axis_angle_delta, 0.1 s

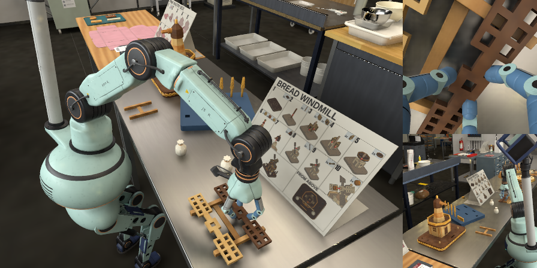R 74 -612 25, 0 1 -100, 96 -29 -1, 36, tips 0 -24 146, 23 13 146, -23 13 146. Base. Camera -358 -878 690, 56 55 -61, 70 -71 0

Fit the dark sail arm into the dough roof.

position: 0.0 0.0 0.1; gripper: 2.1; thumb: 0.0 0.4 -0.1; index: -0.4 -0.2 -0.2; middle: 0.4 -0.2 -0.1
base: 0.0 0.0 0.0
